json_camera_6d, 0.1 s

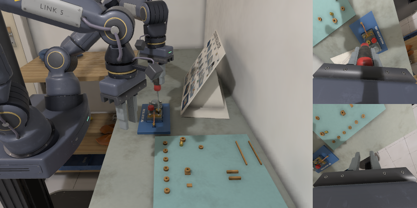R -68 41 574, 4 88 47, -51 43 -75, 26. L 3 -87 836, 5 88 47, -80 -25 54, 29. Base. Camera 1350, -4 -88 -47
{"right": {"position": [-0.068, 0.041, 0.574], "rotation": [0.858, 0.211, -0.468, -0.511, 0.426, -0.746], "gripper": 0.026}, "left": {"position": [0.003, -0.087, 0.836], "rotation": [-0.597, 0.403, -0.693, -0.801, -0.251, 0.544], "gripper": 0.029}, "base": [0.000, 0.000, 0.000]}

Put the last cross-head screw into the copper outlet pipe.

{"right": {"position": [-0.068, 0.041, 0.574], "rotation": [0.858, 0.211, -0.467, -0.511, 0.426, -0.746], "gripper": 0.026}, "left": {"position": [0.004, -0.085, 0.837], "rotation": [-0.921, 0.214, -0.325, -0.387, -0.422, 0.820], "gripper": 0.001}, "base": [0.000, 0.000, 0.000]}
